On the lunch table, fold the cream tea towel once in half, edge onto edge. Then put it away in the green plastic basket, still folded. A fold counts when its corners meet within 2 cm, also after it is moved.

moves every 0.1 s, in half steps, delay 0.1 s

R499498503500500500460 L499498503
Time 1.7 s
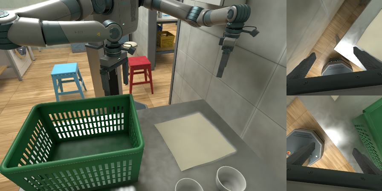C535 R469610418500600500449500414128e389534390 L600599445500600500449500414128e580548527

R510486503500502500460 L489502510499500496500
R526468501498506501460 L475510524495500491500
R549448500498512501460 L457518541491500486500e529546564
R566434500496516501460 L446524551488500483500e537544578
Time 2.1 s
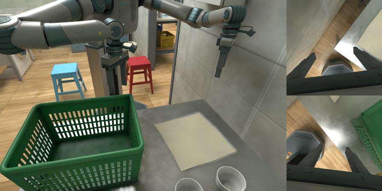C535 R473606417500600500447500415049e393543389 L597601448505600498449500414128e583553532

R577428500496518501481 L440526553487500481500e539526579
R581434501497518503500e641586483 L440528553489500483500e533520569
R583442500497516503500e635536479 L442524551490500484500e524520555
R587450499497516503500e625494474 L444524550490500484500
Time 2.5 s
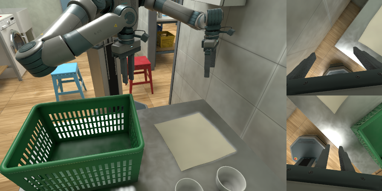C535 R486595417499600499438498421030e415559386 L587606457516598491450500414128e589557545

R595456498496518501500e618470475 L440526553489500483500
R606462498496522501500e622460479 L436528557489500481500
R619472500496524501500e629464488 L432528560488500479500e510516541
R629480498496524501500e631464493 L431528561488500479500e508512535
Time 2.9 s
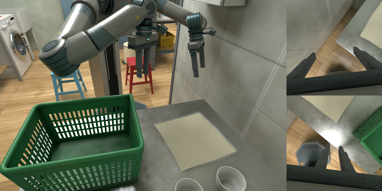C535 R504589416496600497429495430030e437553383 L577610466528595484450500414128e590563553

R635490498498524501500e627456499 L440524553489502483500e505510526
R637494497498524501500e620444504 L452518543492500488500
R637498497498524501500e616436509 L471510525495500493500
R637502497496524501500e614428514
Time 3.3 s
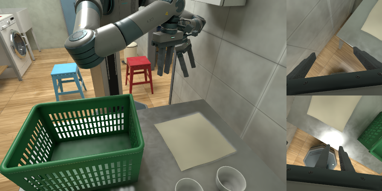C535 R527588416494600497420493441030e458544383 L568614473536591478449500414128e591565557

R635514498496524501500e609428520
R631530498496522499500e603438527
R618556496497520499500e595476534
R603580497497518499500e584514538
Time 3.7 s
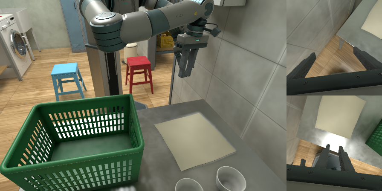C535 R550592415491600496413490452030e477534387 L568614474536591479449500414128e590566557

R582604498499516498500e569544537
R568620501499512498500
R559626500499510498500
R554630502499510498500
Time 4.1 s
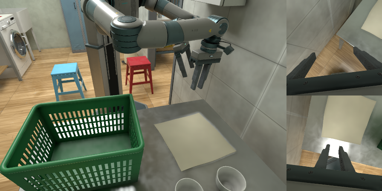C535 R563611414490599496409489460030e488541394 L568614473536591479449500414128e590566557

R551626501498510501500
R547620502498510501500
R539598503
R527574503499504498500
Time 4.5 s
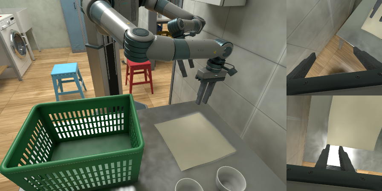C535 R572631414489599496407488465030e496552402 L568614474536591479449500414128e590566557

R513544502
hold
hold
hold
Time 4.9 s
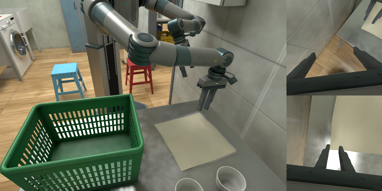C535 R574636414489599496407489466030e498555404 L568614473536591479449500414128e590566557

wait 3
R499496503 L499498503
R498496505 L498496505
hold
hold
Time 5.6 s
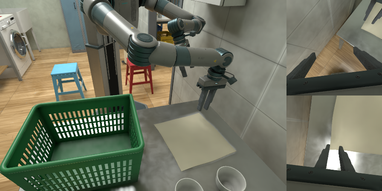C535 R574636414490599496407489466030e498555404 L567614474536591479449500414128e590566557

hold
hold
R496514506
R494532513
R492552518
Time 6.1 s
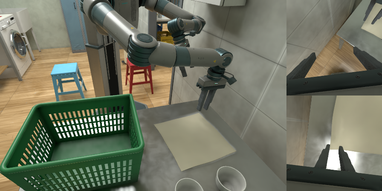C535 R574639415490599496407489466030e497557404 L567614474536591479449500414128e590566557

R493558517501500497500
R494552513
R496540508
R499522504
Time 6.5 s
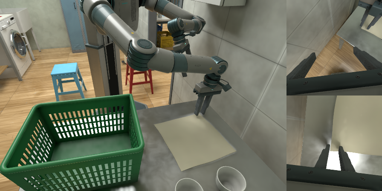C535 R573648417490599497407490466030e497562406 L567614474536591479449500414128e590565557

hold
hold
hold
R493502498500500500492 L500500500
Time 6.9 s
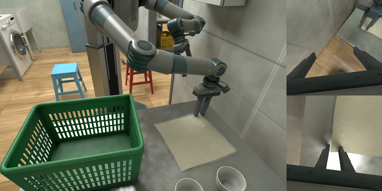C535 R573649417491599497407490466029e497562406 L567614474536591479449500414128e590565557

R486504497
R483504495500500500492
R482504496
R486504497500500500492
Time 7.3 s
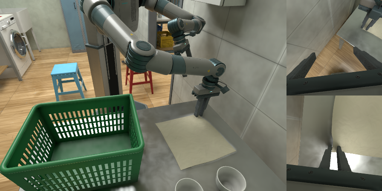C535 R571649416491600497407490466017e495563405 L568614474536591479449500414128e590566557

R489504498 L499498503
R491504499499500503495
hold
hold
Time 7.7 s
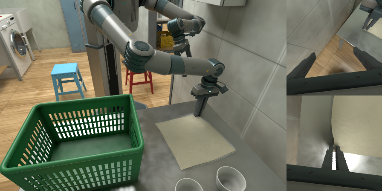C535 R570649416490599496407490466010e495562405 L567614474536591479449500414128e590566557

R496506499500500500500
R494504500500502500496
hold
R496506499
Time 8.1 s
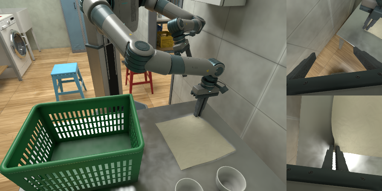C535 R570649416490599496406490466008e495562405 L567614474536591479449500414128e590566557

R496502499500500500500
R489484500501498497497
R483462495501498497497
R474430492501496496500
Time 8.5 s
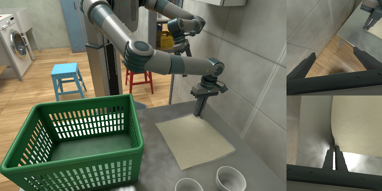C535 R569647416491600497407490465004e493562403 L568614474536591479449500414128e590566557

R466406489502496495497e461454457
R452396485502496495500
R439402479502496495500
R425416474502494495500 L498498501
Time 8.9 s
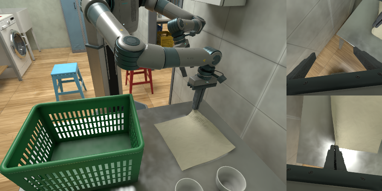C535 R562631413495600497407494463003e483554394 L568614474536591479449500414128e590566557

R415428469502494495500
R405444466503494497500
R398460464503494497500
R394482464505494496500
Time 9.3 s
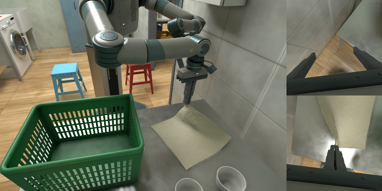C535 R547621407498600498408498460003e466549386 L567614474536591479449500414128e590566557

R393502462504494494500e384486472
R400524464504494494500
R410540469502494495500
R431544478503496497500
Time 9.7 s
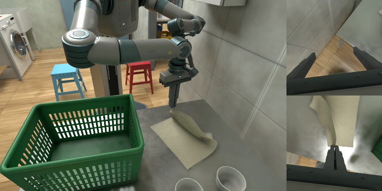C535 R529623400502600501410502457003e445547382 L567614474536591479449500414128e590566557

R452538485501496497500
R474522492
hold
hold
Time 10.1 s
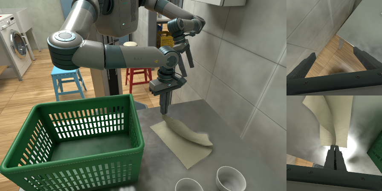C535 R523629398503600501411503455003e438548381 L567614474536591479449500414128e590566557

hold
hold
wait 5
R484500502500494500500
R468506499498488501500
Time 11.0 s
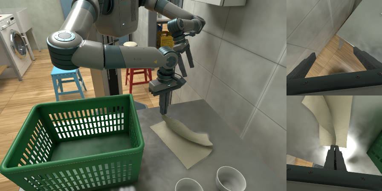C535 R522629398503600501411503455003e438548381 L567614474536591479449500414128e590566557

R453522498499484503500
R453536498499484503500
R460546500499488503500
R472550499499492503500
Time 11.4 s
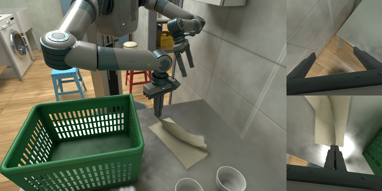C535 R515634397501600501415502447003e432549382 L567614474536591479449500414128e590566557

R484546502
R490540501498498501500
R494534502
R495528504498500501500
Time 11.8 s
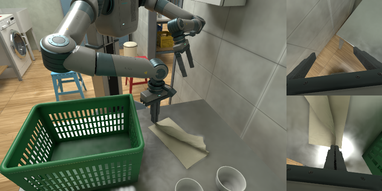C535 R513642397500600500416500446003e432551382 L567614474536591479449500414128e590566557

R499518503
hold
hold
hold
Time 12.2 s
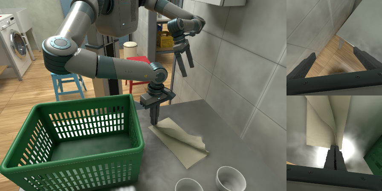C535 R513644397500600500416500446003e432553383 L567614474536591479449500414128e590566557

R499498503500500500527
hold
hold
hold
hold
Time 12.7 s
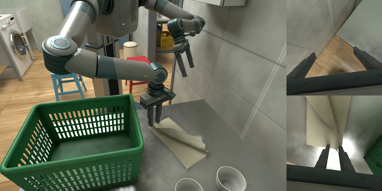C535 R513644397500600500416500446030e432553383 L567614474536591479449500414128e590566557

R498486501
R496466499499498503500
R508448497497494503500
R526440497497484503500e534478494
R556444495495470504500
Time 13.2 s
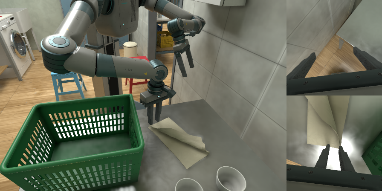C535 R513639396499600499417499444030e433550382 L567614474536591479449500414128e590566557

R584454491496456506500
R605466490496446506500
R616474490495440504500
R620484491495438504500
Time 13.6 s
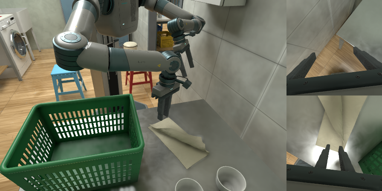C535 R527632395497600497434495425030e450549383 L567614474536591479449500414128e590566557

R619492489494438502500
R621502488494438500500e617500530
R619512489494436500500
R617518488494438500500
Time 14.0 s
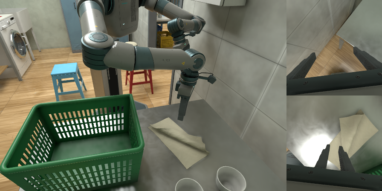C535 R548631392497600493466492406030e469549387 L567614474536591479449500414128e590565557

R609524489494442500500
R592522490495452498500
R569518492495462498500
R543510495497476497500 L499498503
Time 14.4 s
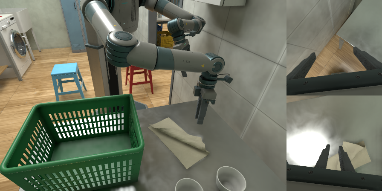C535 R566635391499600490499490400030e484551394 L568614474536591479449500414128e590565557

R521504499
hold
hold
R498500501
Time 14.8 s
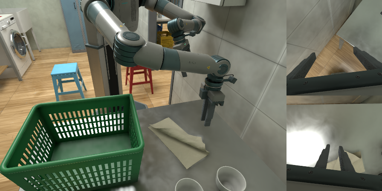C535 R570637390501599489506489401030e486552395 L567614474536591479449500414128e590565557

R492508488500506500500
R484518472500512500500
R474528456500518500500
R468534448500520500500
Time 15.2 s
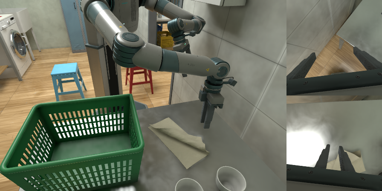C535 R568639386500599489501489401030e485553395 L568614474536591479449500414128e590566557

R467540448500520500500
R471542455500518500500e497518503
R482540473
R489532487
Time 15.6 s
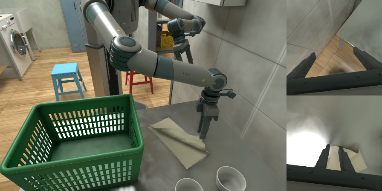C535 R563647378499599490490490401030e483556395 L567614474536591479449500414128e590566557

R497520497
hold
hold
R498504501500502500500
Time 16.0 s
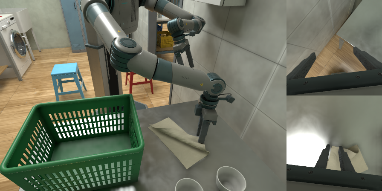C535 R563649377499599489490489401030e483557395 L567614474536591479449500414128e590566557

hold
hold
R496504495500500500492
R496504489
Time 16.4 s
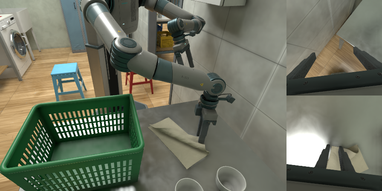C535 R563649377499599489489489401028e483557395 L567614474536591479449500414128e590566557

R496504484
R496506489502500499492
R497506492
R496506495500500500493
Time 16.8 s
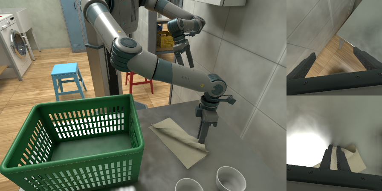C535 R563649375499599490489489401016e483557395 L567614474536591479449500414128e590566557

hold
R496506499500500500496
hold
R496506501
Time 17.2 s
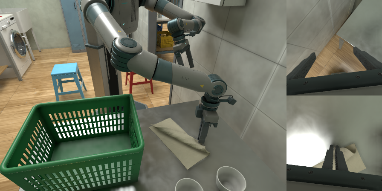C535 R563649374499599489489489401008e483557396 L567614474536591479449500414128e590566557

hold
R496506501500498500497
hold
R496506501500500500497
hold
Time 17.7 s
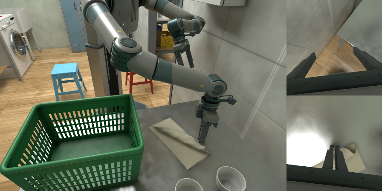C535 R563649374499599489489489401006e483557395 L567614474536591479449500414128e590566557

hold
R494488500502506499500
R490466495504514501500
R487436488506526500500
R485412482508534497500
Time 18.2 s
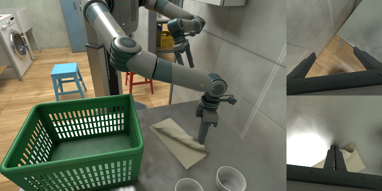C535 R562646373498600490484490402003e482555394 L568614474536591479449500414128e590566557

R481404477509538497500e482454479
R476410468509540497497
R472422459509542497500
R468438452509542495500
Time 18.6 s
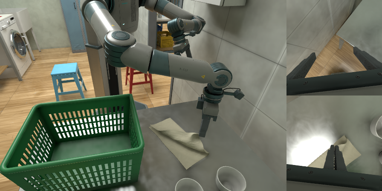C535 R559631368499600496462496407003e477548390 L567614474536591479449500414128e590566557

R464456447509542495500
R463470445508542493500
R463490445508542493500
R464506447506542494500
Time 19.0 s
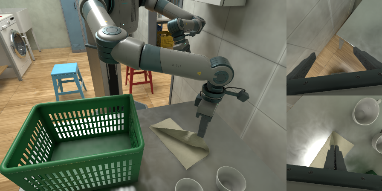C535 R553624359502600501440502420003e472546387 L567614474536591479449500414128e590566557

R468524452506540494500
R473534461504538494500
R479534471504530494500
R484528480502522495500
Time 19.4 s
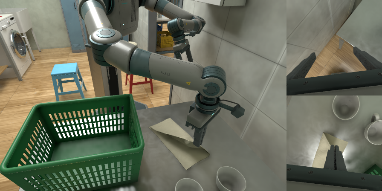C535 R548628350506600504423508436003e469549387 L567614474536591479449500414128e590566557

hold
R495506498499506498500
hold
hold
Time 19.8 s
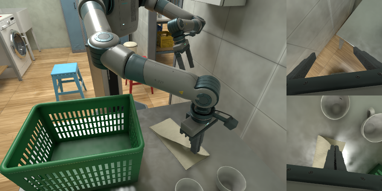C535 R547631348509600505419510442003e467550387 L567614474536591479449500414128e590566557

hold
hold
hold
R501496504
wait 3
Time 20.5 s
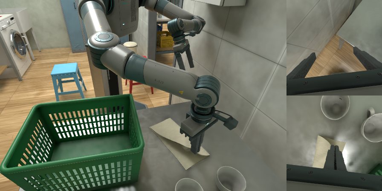C535 R547631348508600504419510442003e468550387 L567614474536591479449500414128e590566557

hold
R490506497503506497500
R481516490504512494500
R475532483507516491500
R478540485507516491500
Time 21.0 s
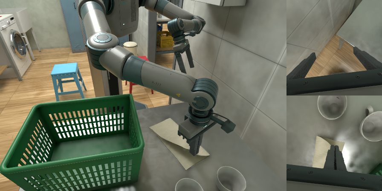C535 R545634346511599506416513447003e465552387 L567614474536591479449500414128e590566557

R485542488
R492540494e515520512
R496536501501502497500e519516510
R496532501
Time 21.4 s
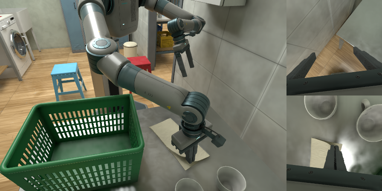C535 R543642345514599508415517451003e465555388 L567614474536591479449500414128e590566557

R496522501
hold
hold
hold
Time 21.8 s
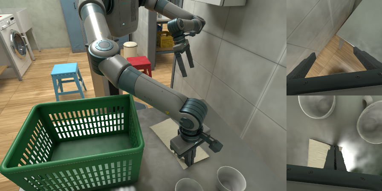C535 R543645344515599509415517451003e466556388 L567614474536591479449500414128e590566557

R499496504500500500527
hold
hold
hold
R499492503
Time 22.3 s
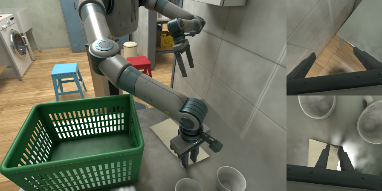C535 R543645344515598509415517451030e466556388 L567614474536591479449500414128e590566557

R496474501498500501500
R493454505498502501500
R485444518499516503500
R476446539499532503500
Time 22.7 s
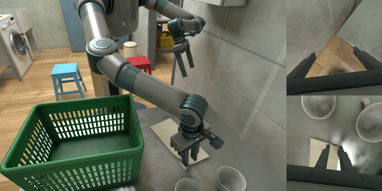C535 R542639345515599508413517453030e463554386 L568614474536591479449500414128e590566557

R465458562499552504500
R460472578499564504500
R457482588499572504500e422486485
R456488590501576504500e433488490
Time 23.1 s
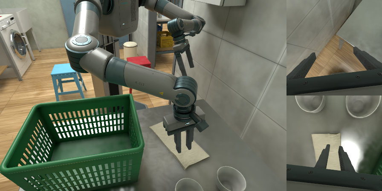C535 R536634356514599501402514485030e447551383 L567614474536591479449500414128e590566557

R455492593501576504500e442490493
R455494593503576503500
R454500591503576503500
R453502589503578503500
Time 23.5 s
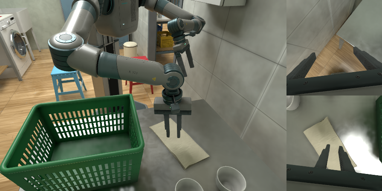C535 R528633371511599496405512529030e437549382 L567614474536591479449500414128e590566557

R451506590503578501500
R454508591503576501500
R455512586503574501500
R459510581503568501500
